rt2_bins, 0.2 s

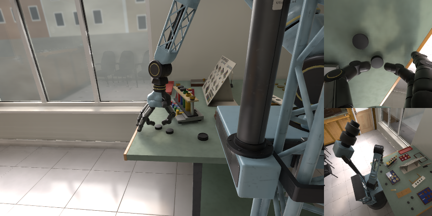R 402 474 22, -4 9 -100, -34 94 10, 33, tips 0 -30 159, 30 97 175, 0 26 160, -30 97 175. Base. Camera -404 337 441, 92 13 -38, 12 -99 -5

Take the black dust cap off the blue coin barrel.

0 131 127 150 128 128 128 184 128 128 128 128 138 122 128 129 128 128 140 120 128 128 128
